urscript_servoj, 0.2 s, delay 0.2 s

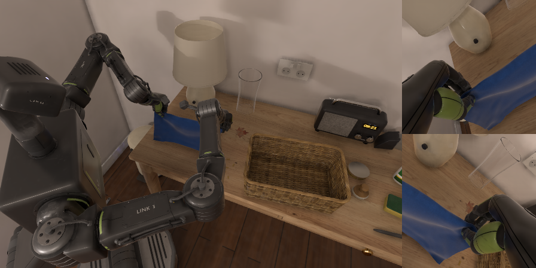R joints 95 10 -91 79 -102 58 -151, 543 98 168, -1 -1 -100, 71 70 -1, 0, tips 19 48 120, 22 62 126, 3 55 124, -13 52 121, -27 54 109. L joints 117 58 -111 140 71 -102 124, 367 266 167, -1 -1 -100, -69 -73 1, 0, tips 16 -48 120, 17 -62 126, 3 -57 124, -12 -54 121, -28 -56 109. Torso joints 331. Camera 263 -506 863, 23 64 -73, 93 -36 -3
servoj([1.6637, 0.1708, -1.5864, 1.3766, -1.7776, 1.0133, -2.6320]) # right
rq_move(255) # right
set_thumb([0.019, 0.048, 0.120]) # right
set_index([0.022, 0.062, 0.126]) # right
set_middle([0.003, 0.055, 0.124]) # right
set_ring([-0.013, 0.052, 0.121]) # right
set_little([-0.027, 0.054, 0.109]) # right
servoj([2.0479, 1.0198, -1.9400, 2.4461, 1.2372, -1.7834, 2.1631]) # left
rq_move(255) # left
set_thumb([0.016, -0.048, 0.120]) # left
set_index([0.017, -0.062, 0.126]) # left
set_middle([0.003, -0.057, 0.124]) # left
set_ring([-0.012, -0.054, 0.121]) # left
set_little([-0.028, -0.056, 0.109]) # left
set_torso([0.331])

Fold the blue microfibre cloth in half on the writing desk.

set_thumb([0.020, 0.074, 0.104]) # right
set_index([0.020, 0.036, 0.115]) # right
set_middle([0.005, 0.046, 0.120]) # right
set_thumb([0.020, -0.074, 0.104]) # left
set_index([0.020, -0.038, 0.116]) # left
set_middle([0.004, -0.049, 0.120]) # left
